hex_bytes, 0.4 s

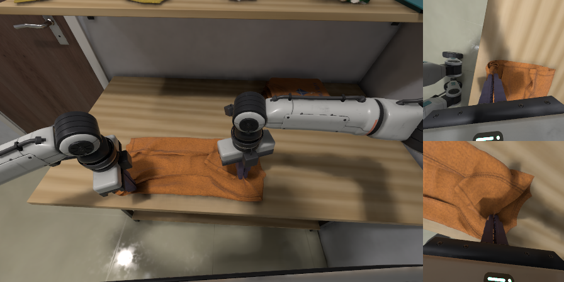R 94 494 264, 8 100 2, 97 -9 23, 3. L -236 494 225, -3 100 9, -33 -9 94, 5. Base. Head -3 52. Camera 1295, 0 78 62, 100 0 0

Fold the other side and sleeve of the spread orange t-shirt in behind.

800800800800800800FFF800800800800800800FFF800800800800800
